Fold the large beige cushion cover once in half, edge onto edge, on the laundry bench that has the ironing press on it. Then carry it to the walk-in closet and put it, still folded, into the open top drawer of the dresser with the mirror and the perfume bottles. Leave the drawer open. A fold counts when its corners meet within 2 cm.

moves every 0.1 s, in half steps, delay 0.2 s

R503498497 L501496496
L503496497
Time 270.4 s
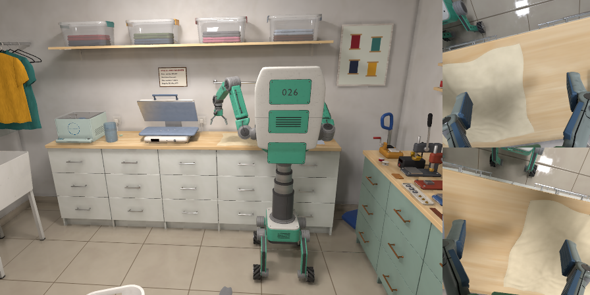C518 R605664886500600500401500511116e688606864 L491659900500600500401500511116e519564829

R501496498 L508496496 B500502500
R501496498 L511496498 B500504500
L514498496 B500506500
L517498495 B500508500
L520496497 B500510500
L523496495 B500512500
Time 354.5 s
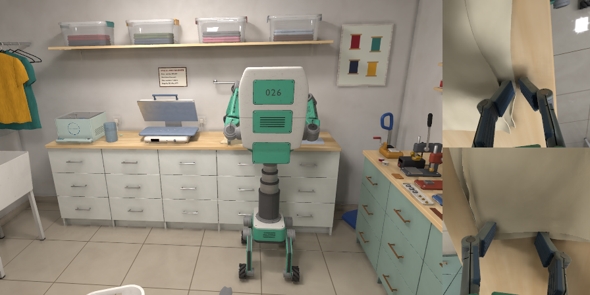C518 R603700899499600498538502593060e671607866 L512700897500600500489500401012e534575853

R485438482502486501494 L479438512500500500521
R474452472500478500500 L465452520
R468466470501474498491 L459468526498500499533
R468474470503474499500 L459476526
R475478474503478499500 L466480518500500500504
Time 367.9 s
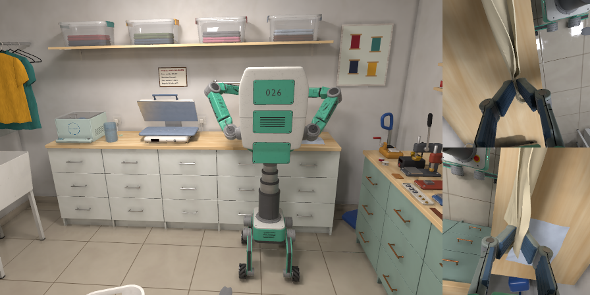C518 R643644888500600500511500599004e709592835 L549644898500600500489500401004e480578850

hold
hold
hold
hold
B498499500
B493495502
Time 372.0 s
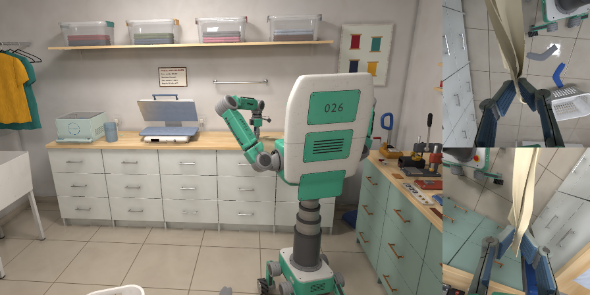C518 R645645765500600500478500598004e725592736 L552644744500600499521499402004e503578676

B432525535
B433525535
B434525534
B436524533
B438523531
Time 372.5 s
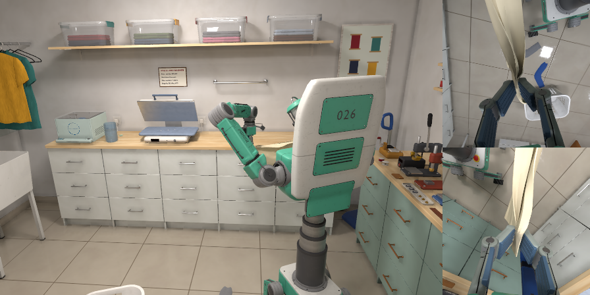C518 R625644727500600500466500594004e709592709 L537644694500600500534500406004e497578621

B441522530
B445521528
B449519526
B454518524
B459516522
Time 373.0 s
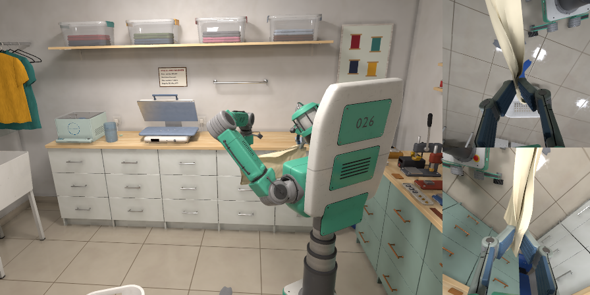C518 R612644689500600500454500589004e696592680 L528644645500600500546500411004e498578563

B464514519
B469512516
B475510513
B482507509
B488505506
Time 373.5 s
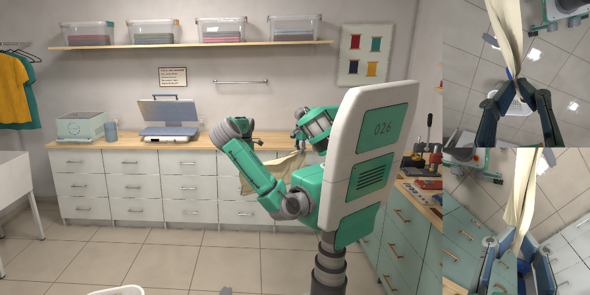C518 R606644666500600500448499585004e691592665 L526644616500600500552500415004e502578535

B494503503
B499503502
B501506503
B501513506
B500520510
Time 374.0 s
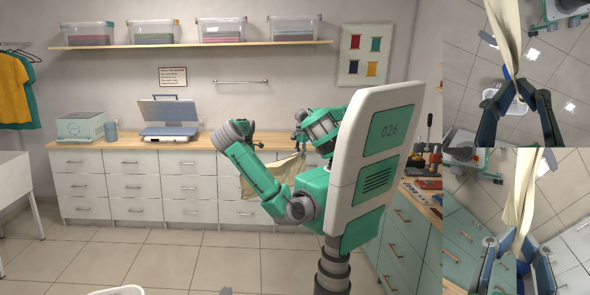C518 R605645661500600500446500584004e689592662 L525644610500600499554500416004e502578529

B500527514
B500533517
B500538520
B500543523
B499547525
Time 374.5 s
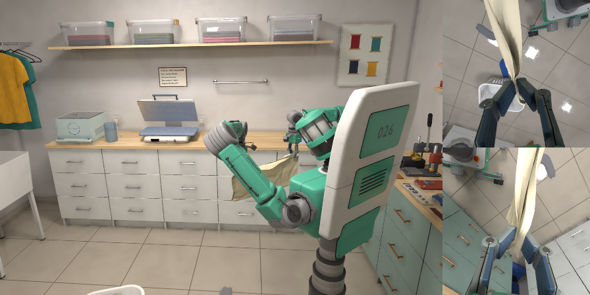C518 R588645653499600500442500581004e668591657 L511644598500600499558500418004e489579512

B499552527
B499556530
B499561533
B499564534
B499567535
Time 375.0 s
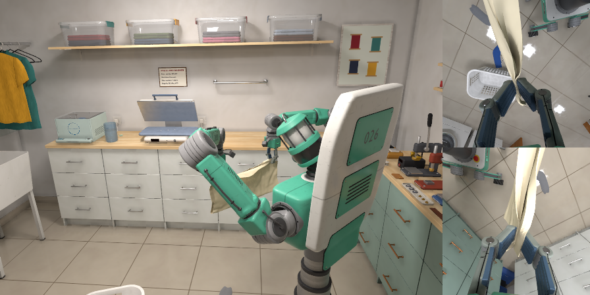C518 R558645635499600500435500576004e641592647 L487644573500600499565500424004e475579489

B499569537
B498571538
B498572538
B498573538
B498573539
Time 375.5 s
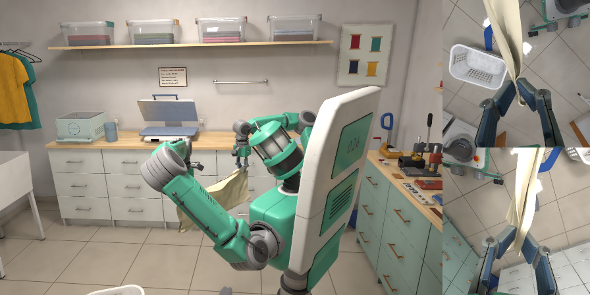C518 R512645600500600500424500565004e589592622 L451645528500600499576499435004e450579439

B498572539
B499571538
B499569536
B499567535
B499564534
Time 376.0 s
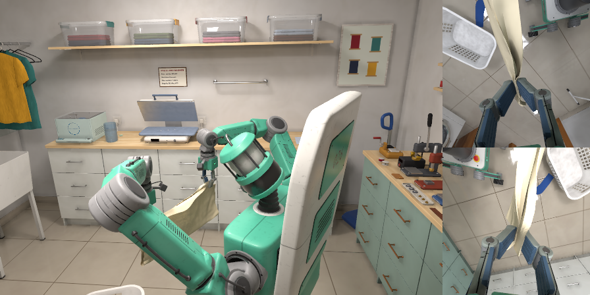C518 R474644560500600500415500553004e547592594 L424644480500600499584500447004e436578393

B499561533
B499558530
B499553528
B499548526
B499543523
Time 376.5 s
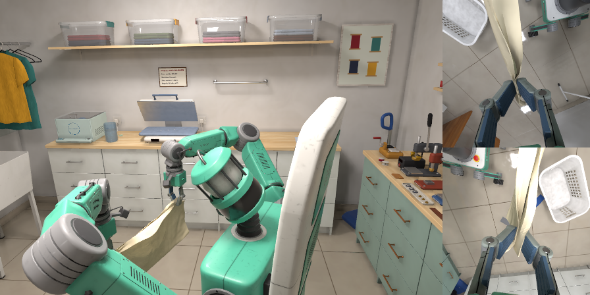C518 R446644522500600500409500542004e515592565 L406645436500600500590500457004e430578352

B500538520
B500532517
B500527514
B500521511
B500514508
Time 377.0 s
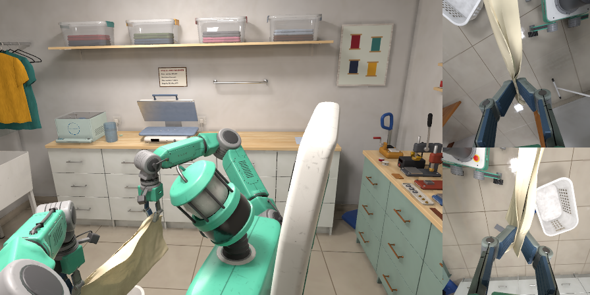C518 R431644496500600500406500535004e498592547 L398645407500600500594500465004e428578328

B500507504
B501503502
B506503502
B513506503
B520510505
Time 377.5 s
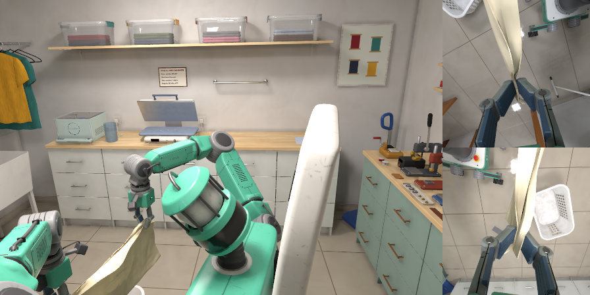C518 R427644489499600500406499533004e494592543 L397644400500600500594500467004e427578323

B527514507
B534517509
B540519511
B545521513
B550524514
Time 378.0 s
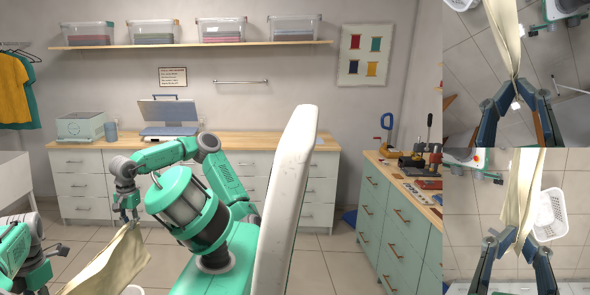C518 R410644486499600500405500531004e471592539 L381644395500600499595500469004e412579317

B554526515
B557528516
B560529517
B562531517
B563531518
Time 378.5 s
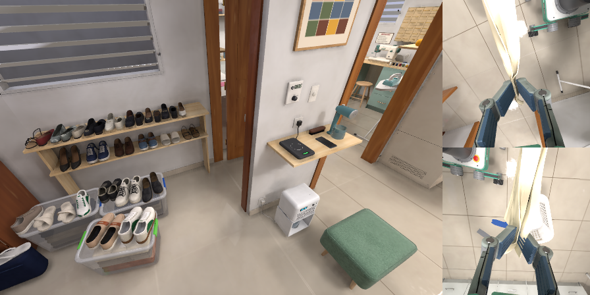C536 R871648999500600500403500474004e892595999 L896647999501600500597500526004e964582955

B564532518
B563531518
B562530517
B559529517
B556528516
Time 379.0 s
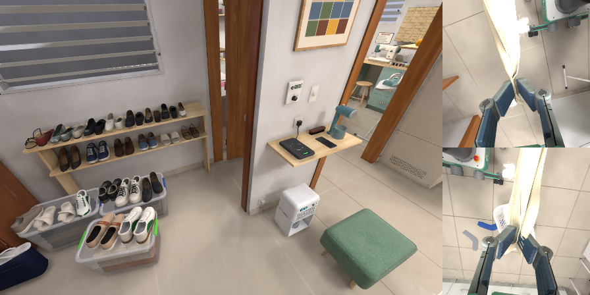C536 R841648999500600500405500467004e858595999 L872648972501600500595499532004e944581928

B553526515
B548524513
B543521512
B538518511
B532515509
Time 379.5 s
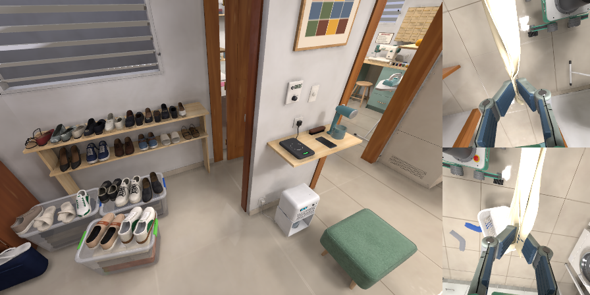C536 R818648999500600500407500462004e832595999 L855648944501600500593499538004e929581905

B525512507
B518509505
B511506503
hold
hold
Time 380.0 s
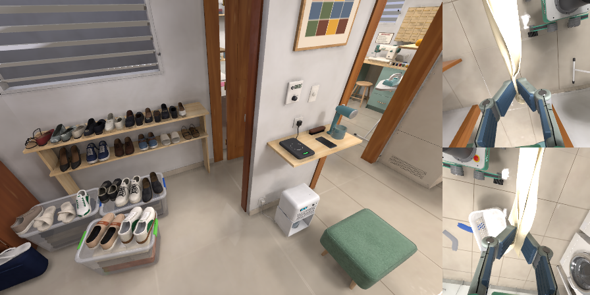C536 R808648999500600500409500460004e820595999 L847648929501600500592499540004e923581894

hold
hold
hold
hold
hold
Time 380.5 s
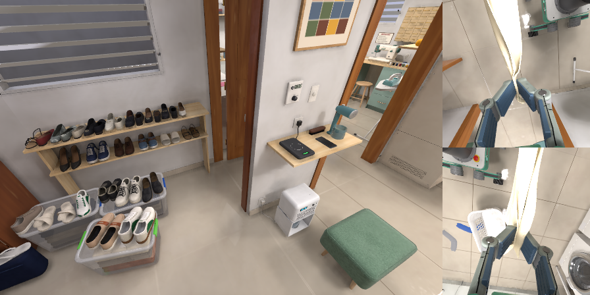C536 R808648999500600500409500460004e820595999 L846647929501600500592500540004e923581894

hold
hold
hold
hold
hold
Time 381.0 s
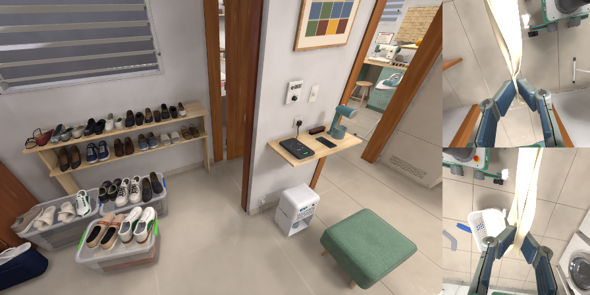C536 R808648999500600500409500459004e820595999 L846647929501600500592500540004e923581894

hold
hold
hold
hold
hold
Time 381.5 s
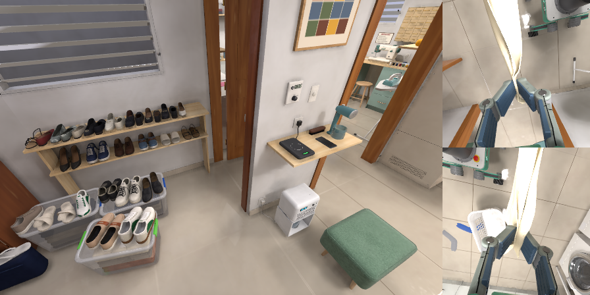C536 R808648999500600500409500459004e820595999 L846647929501600500592500540004e923581894

hold
hold
B502501500
B508503500
B517507500
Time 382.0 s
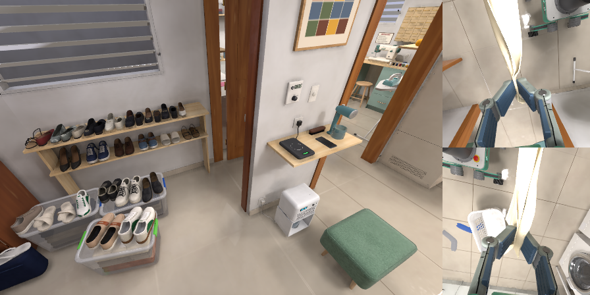C536 R808647999500600500409500459004e820595999 L846647929501600500592500540004e923581894

B526511500
B535515500
B544518500
B550520500
B555522500
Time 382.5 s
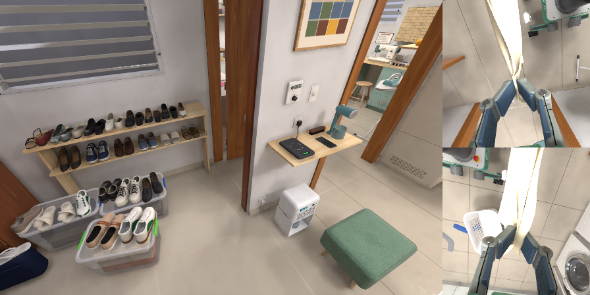C536 R796648999500600499409499459004e808595999 L835647917501600500592500540004e911582881

B559523500
B562524500
B563524500
B562525500
B560524500
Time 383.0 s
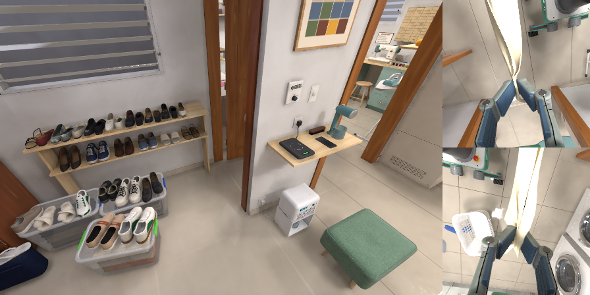C536 R771648978500600500409500460004e784595999 L810648892501600500592499540004e887582857

B556522500
B551520500
B545518500
B537515500
B528512500
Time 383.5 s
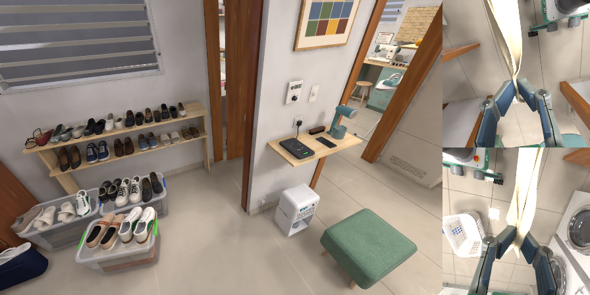C536 R749648955500600500409500460004e762595999 L788648869501600500592499540004e865581834

B519508500
B510504500
B504503500
B504507500
B509515500
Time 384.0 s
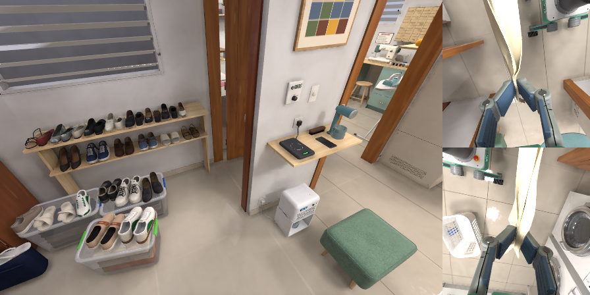C536 R743647948500600500409500459004e755595999 L781648861501600500592499540004e858581827

B515524499
B519532499
B523539500
B527544500
B531548499
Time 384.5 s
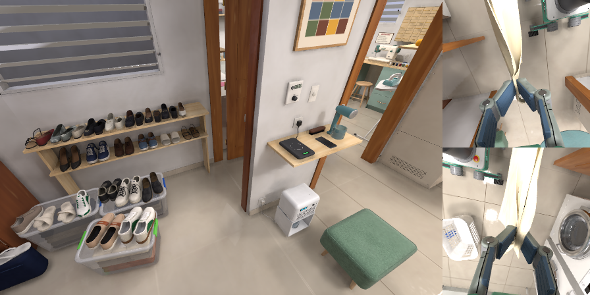C536 R740648932500600499409500460004e753595999 L779647846501600500592499540004e856582809

B533551499
B535554500
B536557500
B537558500
B537558500
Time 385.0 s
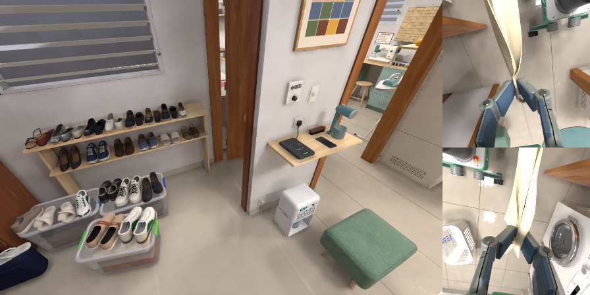C536 R736648899500600500408500460004e748595982 L774647812501600500592499540004e851582776

B536557500
B535555499
B532551499
B529547500
B526542500
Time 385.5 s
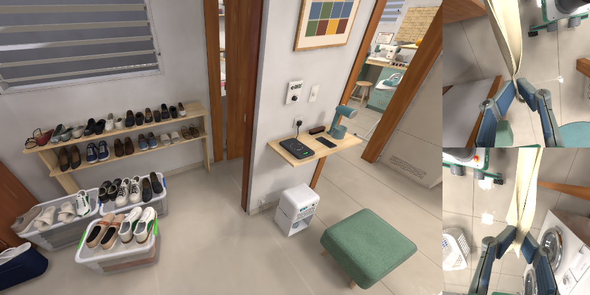C536 R730648862500600500408500460004e743595947 L769648776501600500592499540004e845581741

B523535500
B518528500
B513521500
B509514500
hold
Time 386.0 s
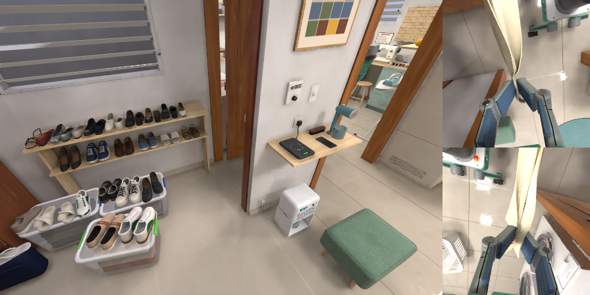C536 R727648841500600500408500460004e740595927 L766648755501600500592499540004e842581720

B501504500
B500509500
B501517499
B502525499
B503532500
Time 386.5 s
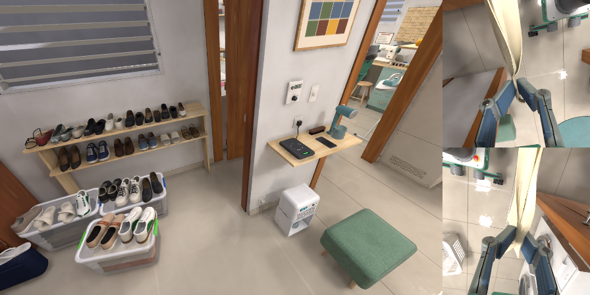C536 R728648839500600499408500460004e741595921 L766647752501600499592500540004e843581715

B503538500
B503543500
B504549500
B505553500
B505558500
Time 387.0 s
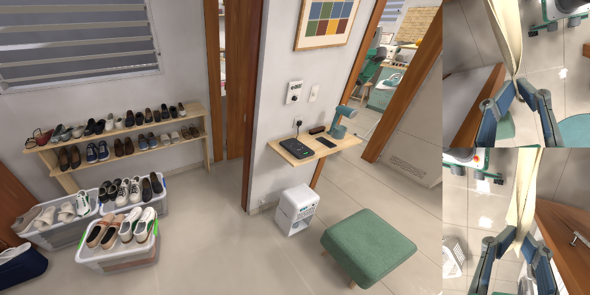C536 R736648816500600500408500460004e748595899 L774647730501600500592500540004e851582693

B505562500
B506566500
B506568500
B506570500
B506571500
